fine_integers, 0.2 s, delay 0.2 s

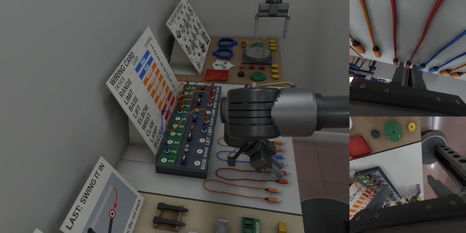R 381 -392 244, 0 42 -91, -100 0 0, 100. L 337 124 22, -68 -4 -74, 6 -100 0, 22. Base. Camera 469 762 739, 23 -75 -63, -97 -23 -8
38063,-39157,24402,-19829,19779,4404,9992,33667,12378,2153,29077,817,-11358,2186,0,0,0

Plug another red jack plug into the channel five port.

38053,-39170,24401,-19828,19777,4408,9992,33653,12355,1646,29081,856,-11379,0,13,-1,-1
